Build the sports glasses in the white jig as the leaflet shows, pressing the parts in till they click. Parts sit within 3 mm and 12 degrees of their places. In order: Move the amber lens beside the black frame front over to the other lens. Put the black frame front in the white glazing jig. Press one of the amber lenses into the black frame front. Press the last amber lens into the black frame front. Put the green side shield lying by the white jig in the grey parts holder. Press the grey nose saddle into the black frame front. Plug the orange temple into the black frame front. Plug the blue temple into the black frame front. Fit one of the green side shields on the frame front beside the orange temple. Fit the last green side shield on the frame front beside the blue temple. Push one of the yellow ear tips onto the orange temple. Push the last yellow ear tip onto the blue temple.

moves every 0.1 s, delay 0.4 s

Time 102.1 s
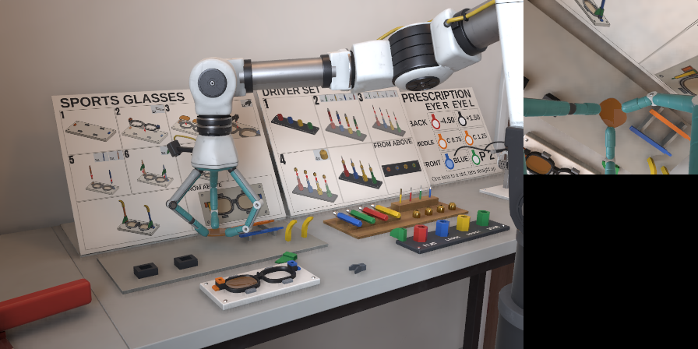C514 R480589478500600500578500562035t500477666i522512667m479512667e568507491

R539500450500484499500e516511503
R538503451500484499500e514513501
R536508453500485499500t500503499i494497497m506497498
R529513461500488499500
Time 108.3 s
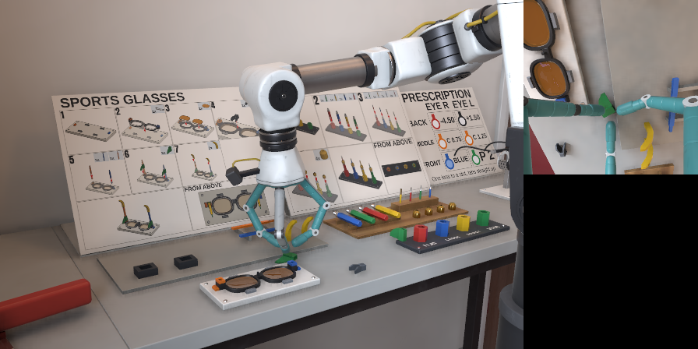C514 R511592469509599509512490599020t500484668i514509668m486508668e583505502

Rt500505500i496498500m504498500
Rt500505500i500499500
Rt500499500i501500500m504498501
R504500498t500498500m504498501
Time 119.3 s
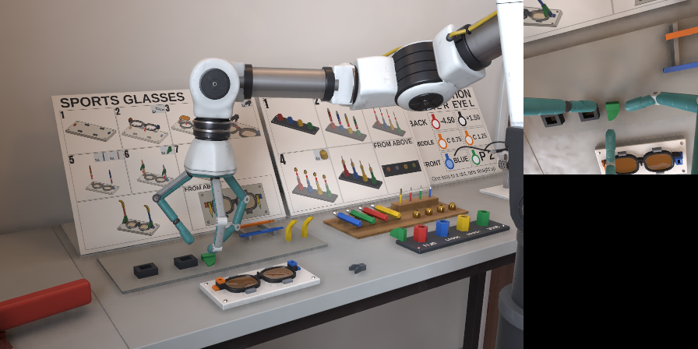C514 R477589463494600496597505475047t500470667i526515668m474515668e568515486

R499499499495544500500
R499499499495543500500
R499499499495543499500e505514491
R499499498494543499500
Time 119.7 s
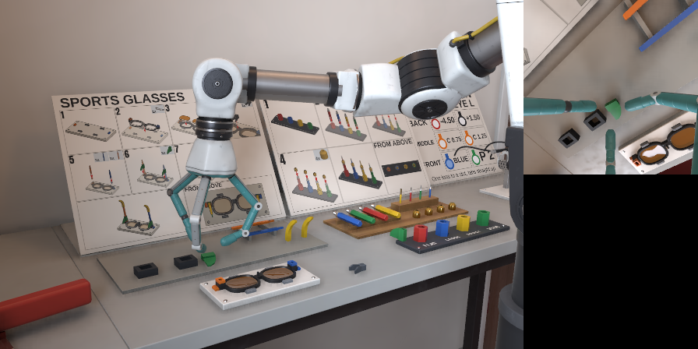C514 R476589463492600495575503433047t500470667i526515668m474515668e570518484

R499499498494543499500
R499499499494543499500
R499500499494543499500
R499500499493543499500
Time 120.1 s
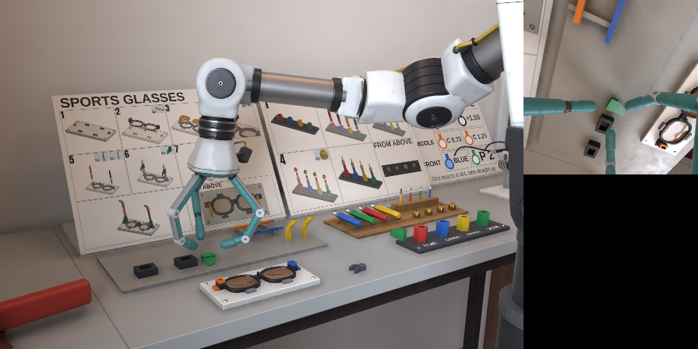C514 R476589463489599494536498407047t500470667i526515668m474515668e572522483

R499500499493543499500
R499500499493543498500
R499500499492543498500
R499500499492543498500
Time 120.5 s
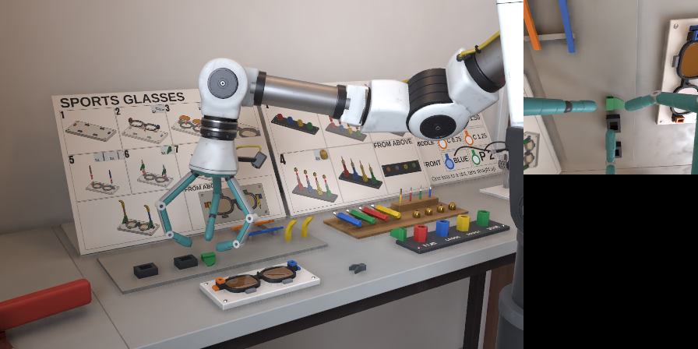C514 R476589463487599492490491401047t500470667i526515668m474515668e573526480

R500500499492542498500
R500502499493536498500
R500505498495528498500e502511487
R499504499497518499500
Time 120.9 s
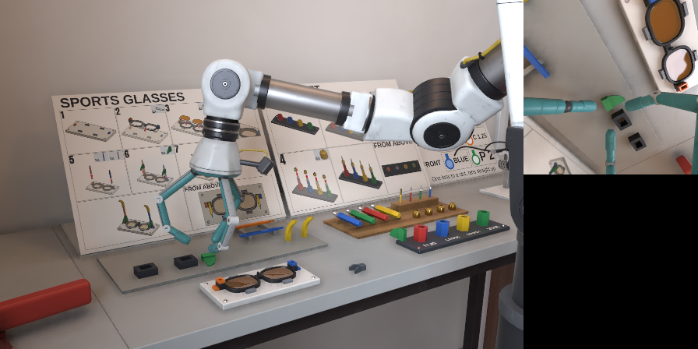C514 R475589462485598490446484417047t500470667i526515668m474515668e575530477

hold
hold
R500500499
hold
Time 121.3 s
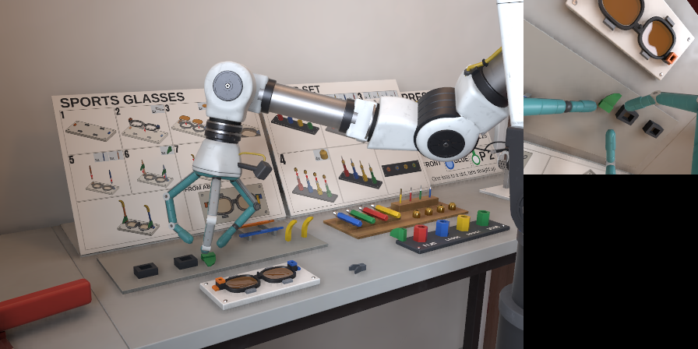C514 R475590462483598489419480445047t500470667i526515668m474515668e576534473

hold
R499506497
R497511496
R494511494
R492507493
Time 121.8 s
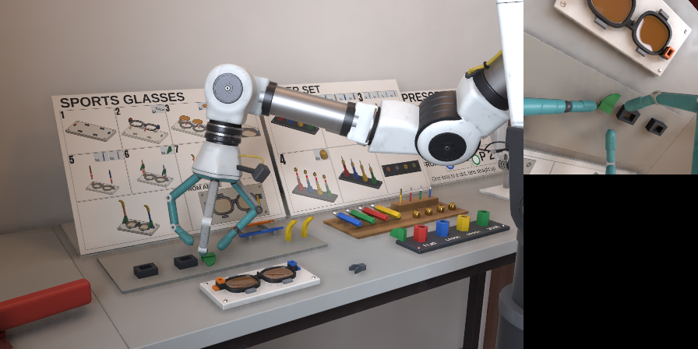C514 R475590462483598489416480449047t500470667i526515668m474515668e576535472

R491503493
R490500493
R489500493
R490500493
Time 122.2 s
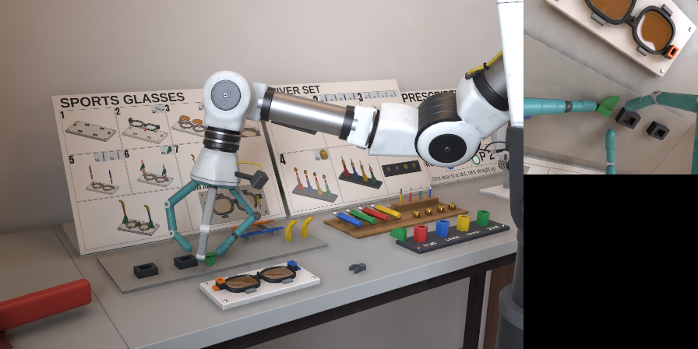C514 R474593462483598489416480449047t500470667i526515668m474515668e576536471

hold
R496499496t500499501
R498498498
R498497498
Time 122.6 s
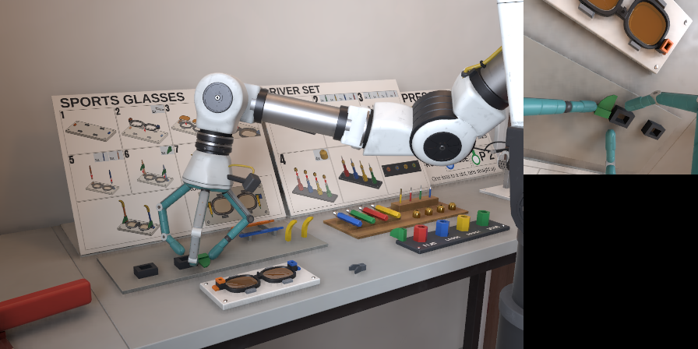C514 R471594460483598489416480449047t500471667i526515668m474515668e573535469

R498496498
R499494498
R498492498
R498491498t500503499
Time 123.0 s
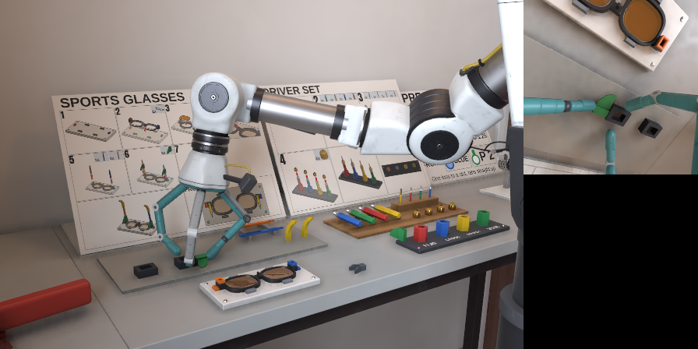C514 R470593459483598489416480449048t500469668i526515668m474515668e571534469

R497491497
R496492497
R494493496t500504499
R493494495t500504498e494493503
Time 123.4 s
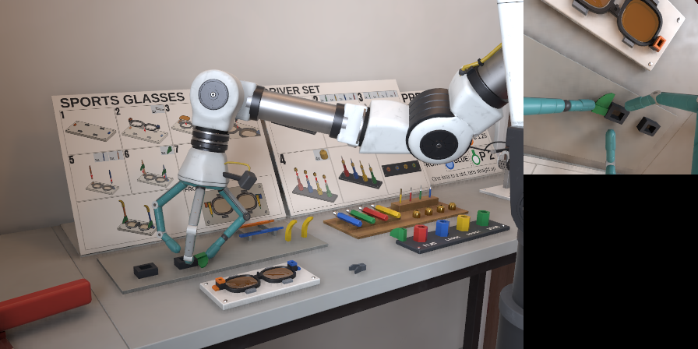C514 R470592459483598489416480449048t500468669i526515668m474515668e571534469

R492495494e494491505
R492496494t500505498e494491506
Rt500504499e496493504
Rt500501500
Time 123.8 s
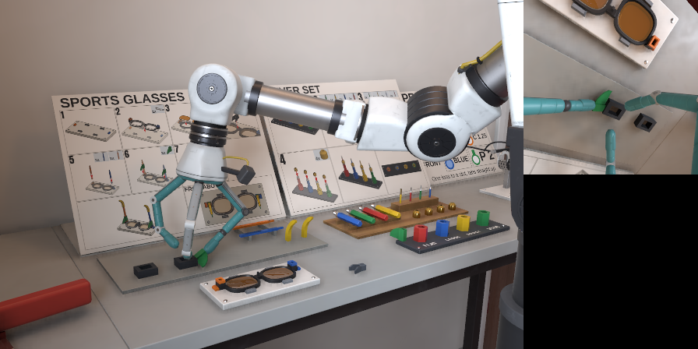C514 R469590459483598489416480449048t500468669i526515668m474515668e570533469

R500498499
R502496500t500500501
R502491500t500499501
R503486500t500498501
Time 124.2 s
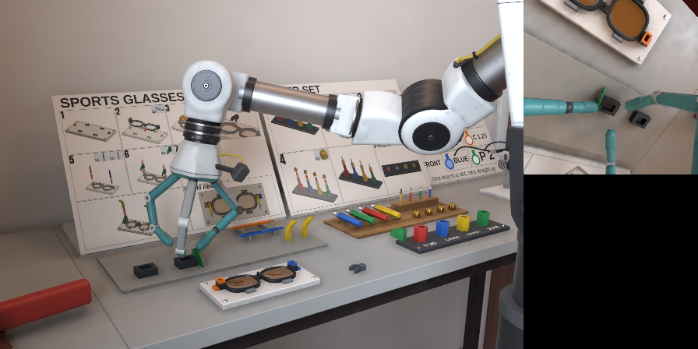C514 R467589457483598490416480449045t500473666i526515668m474515668e568530470

R502487500
hold
Rt500499500
hold
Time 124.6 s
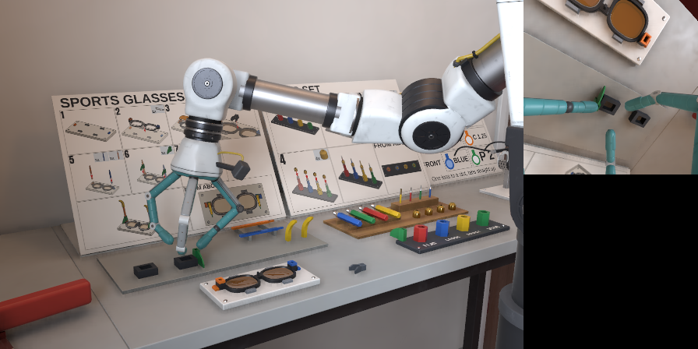C514 R467587458483598489416480449046t500472667i526515668m474515668e569530471

hold
R499491499
R499484499
R499478498
R500478498
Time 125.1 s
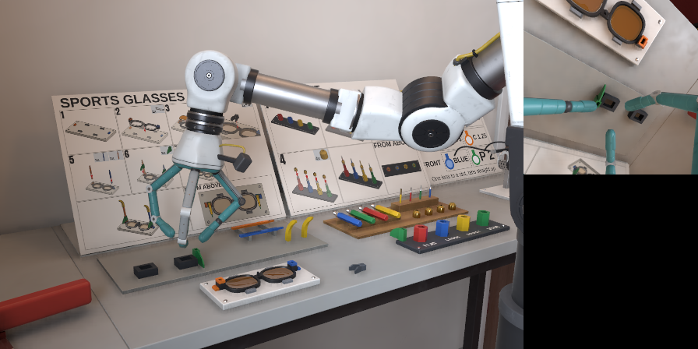C514 R468585458483598489416480449047t500470667i526515668m474515668e569529472

R500483498
R500490499
hold
hold
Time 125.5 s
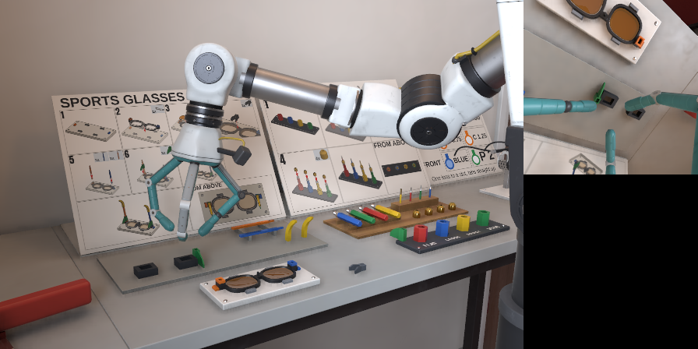C514 R467581458482598489416479449047t500470667i526515668m474515668e568528473

hold
hold
Rt500497504i502502503m498501503
Rt500482518i514508517m486508517
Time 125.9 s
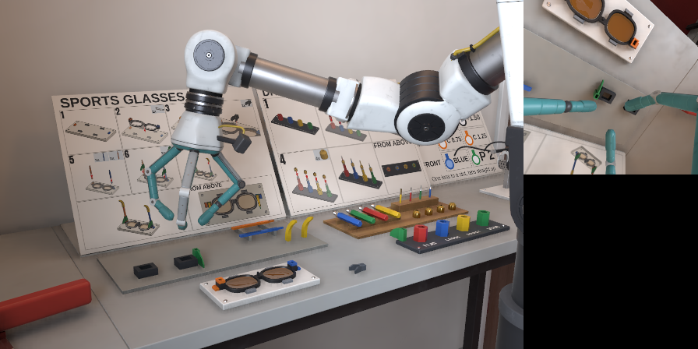C514 R468578458482598489416480449047t500470667i526515668m474515668e567527473

Rt500459529i535520529m466520529
Rt500445526i543525527m458525527
Rt500456513i536521514m465521514
Ri518510504m482510504
Rt500492500i512507500m488507500
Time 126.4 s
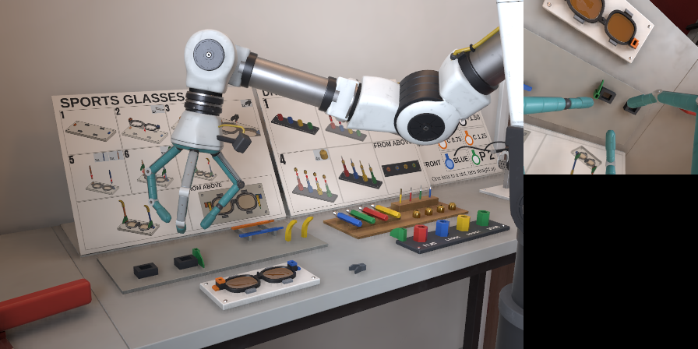C514 R468577458483598489416480449069t500458680i535520679m465520679e567527473

hold
hold
R512500498502490500500t500506500i493496500m507496500
R524500498504481500500t500512500i489494500m510494500
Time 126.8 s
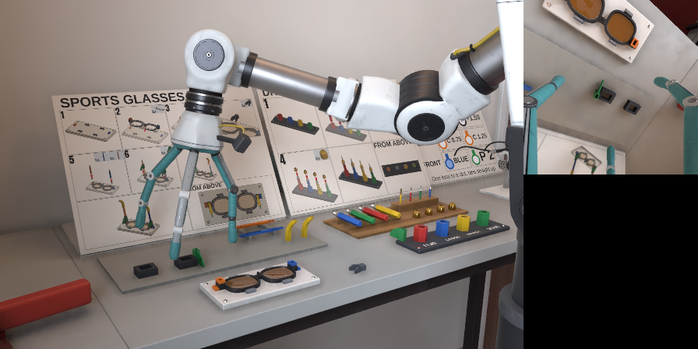C514 R468577458483598489416480449169t500406700i578545700m423545700e567527473

R537501498506471500500t500511500i490494500m509494500
R544502498507465500500t500511499i491495499m509495499
R548502498508461500500t500511500i490494500m509495500
R550503498508460500500t500511500i490494500m510495500
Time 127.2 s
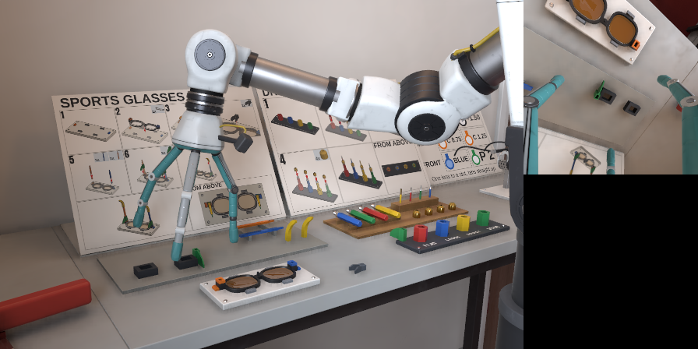C514 R469578458483598489419480445170t500408700i579546700m421546700e568527474

R550502498507460499500t500512500i490494500m510494500
R550503498507460499500t500511500i490494500m510494500
R550502498506460498500t500511500i490494500m510494500
R550503497506459498500t500512500i490494500m510494500
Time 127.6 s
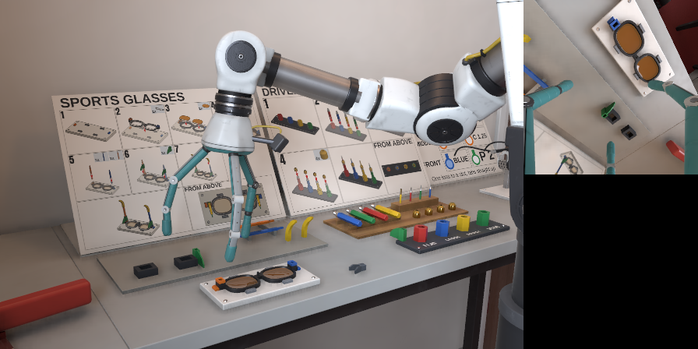C514 R483578458486599492444485418140t500424700i566538700m434538700e577529480

R550503497505459498500t500512500i490494500m510494500
R550503497505459497500t500512500i490494500m510494500
R549503498505460497500t500512500i490494500m510494500
R549502498505460497500t500512500i490494500m510494500e533491517
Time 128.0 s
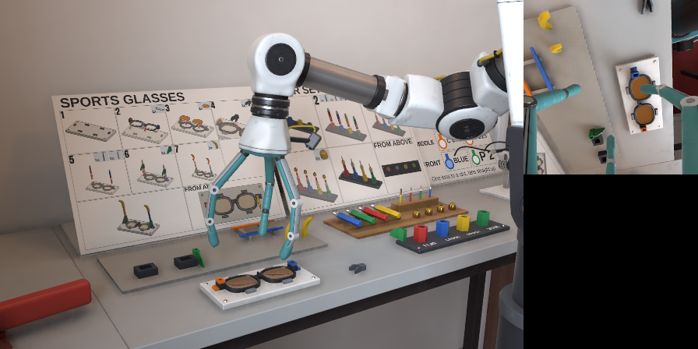C514 R499579458489599494485493401111t500438700i553531700m446531700e588528488

R549503498504460497500t500512500i489494500m510494500
R550503498503459497500t500512500i489494500m511494500
R550503498503459497500t500512500i489494500m511494500
R549503497503460496500t500512500i489494500m511494500
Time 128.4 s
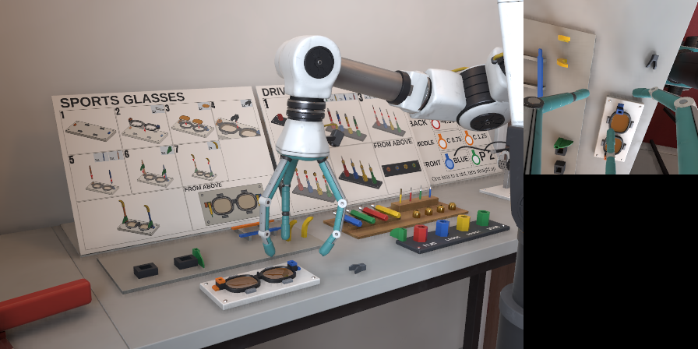C514 R515581458493600497528499404081t500454700i541523700m459524700e599525495

R542506498502466497500t500512500i489494500m511494500
R532510498502473497500t500511500i489494500m511494500
R520509498t500505500i495497500m505497500
Rt500504500i496498500m505497500
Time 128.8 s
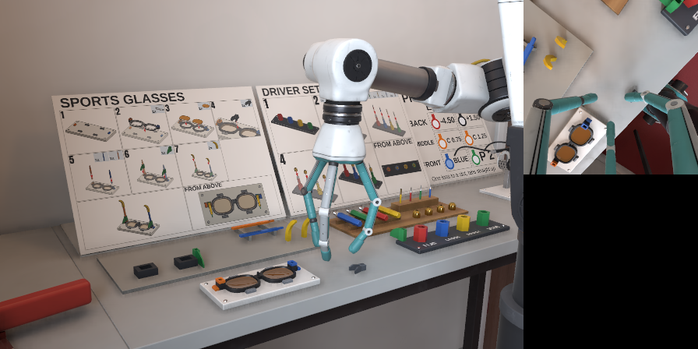C514 R531582458497600498567501426051t500469700i528516700m472516700e609522500

R503502499500497499500t500505498i495497498m505497498
R501500499t500501500i498499500m502499500
hold
Rt500498501
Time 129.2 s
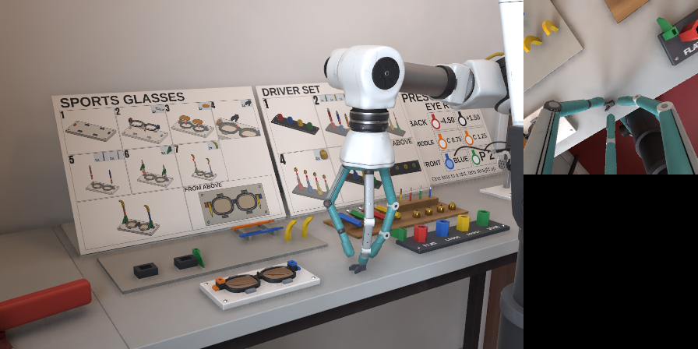C514 R541584458499600500585501447026t500481700i517510700m482510700e617519503

R500500499
R500507498
R500513498t500503500i498498500m503498500
R500513498t500505500i496497500m505497500
R500508499t500505500i496497500
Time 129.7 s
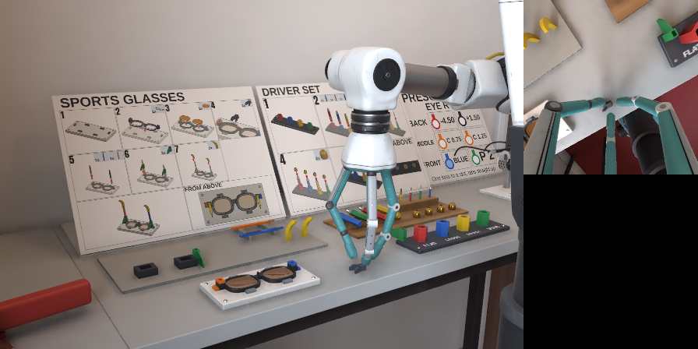C514 R542585458500600500586500449022t500483700i515509700m485509700e618519503

Rt500505500i495498500m505497500
Rt500505500i495498500m505497500
Rt500505500i495498500
R500499499t500500499i496497500m500500499
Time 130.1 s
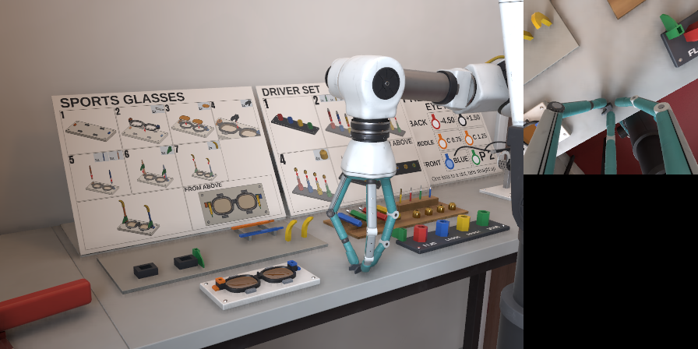C514 R542588458500600500586500449015t500486700i512507700m488507700e618520502

R500495499t500499499i495497500m500500499
R500490499t500505498i497498498m505497498
R499486499t500508498i495497497m508495497
R499485499t500507499i497498498m507495498
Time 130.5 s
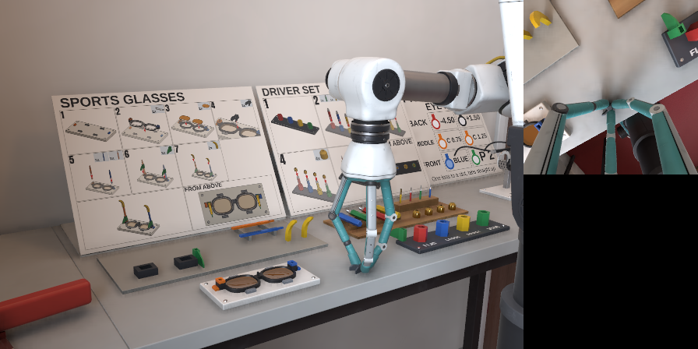C514 R542589458500600500586500449007t500490700i507504700m490506700e618520502

R500489499t500505499
R500493499m506494498
hold
hold
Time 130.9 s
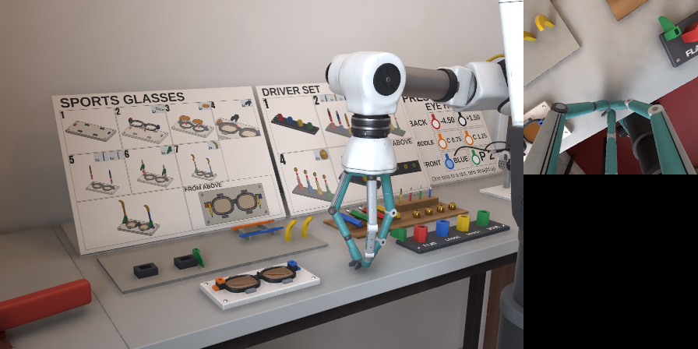C514 R542586458500600500586500449004t500491699i504502699m491507699e618519503

hold
R491490496500488499500
R482482493499477499500
R470478490498466499500
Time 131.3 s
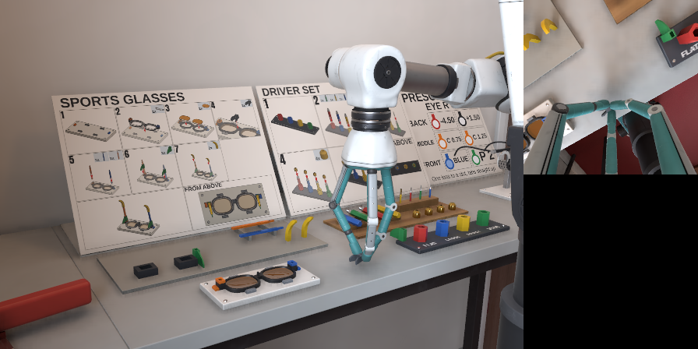C514 R542584458500600500586500449004t500491700i504502699m492507700e618518503

R462481488498460499500i497499499m506493497
R457486486497457499500
R454491485497456499500
R453494485496456500500
R453497485496456501500
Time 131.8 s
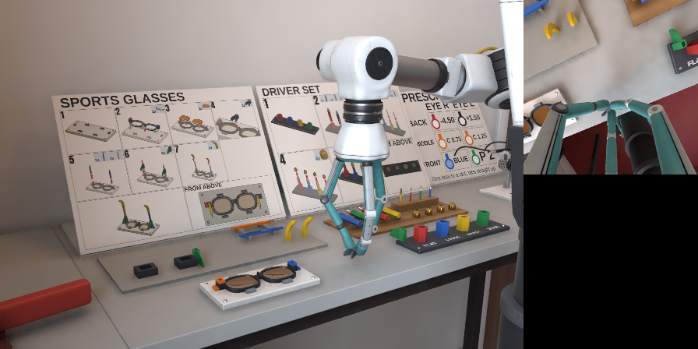C514 R537580457501600499594499465004t500491700i504502699m492507700e611516504

R453498485496456501500
R453500484496455501500
R453503484496455501500
R455506485496456502500
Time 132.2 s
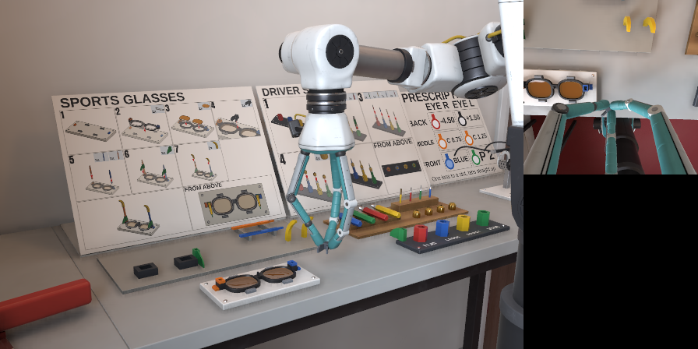C514 R524577452503600497599497512004t500491700i504503699m491506700e595511503

R461513487496461502500
R469517490496468502500
R481514494498479502500
R490508496
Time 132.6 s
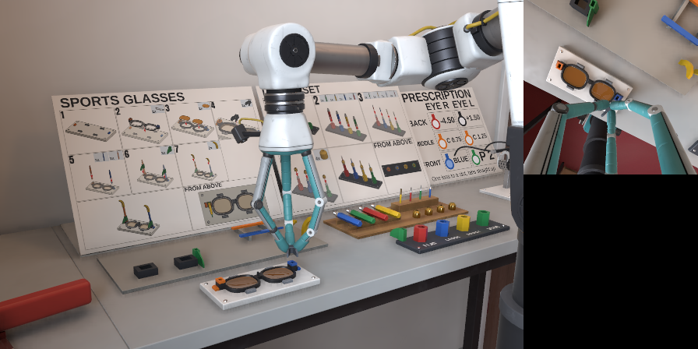C514 R511577448505600494586499552004t500491700i504503699m491506700e580507499

hold
hold
hold
R500500499500500500500
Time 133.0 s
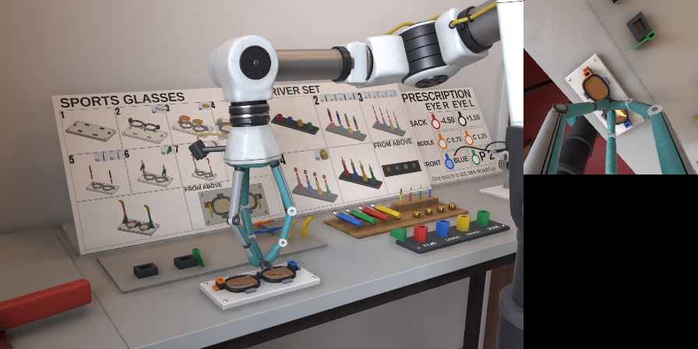C514 R499581444507599492556503583004t500491700i504503699m491506700e571506494

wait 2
R500500499500500499500
R500501500
R500503499
R500505499i498499500m505495498
